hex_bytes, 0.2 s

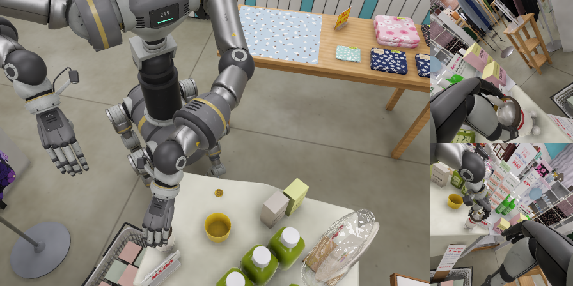R -325 541 408, 0 100 0, 50 0 -87, 81, tips 13 -10 103, 18 89 104, 3 89 105, -11 90 102, -24 88 86. L -153 703 294, 0 100 0, 34 0 94, 53, tips 13 -8 105, 17 -73 106, 3 -74 105, -11 -68 102, -23 -70 92. Camera 806, -2 78 62, 100 2 0

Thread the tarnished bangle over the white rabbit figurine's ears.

8008008008008008000008008008008008008008008008008008008008008008007FF80A88D800800800874800800800800800800800800800800800800800800800
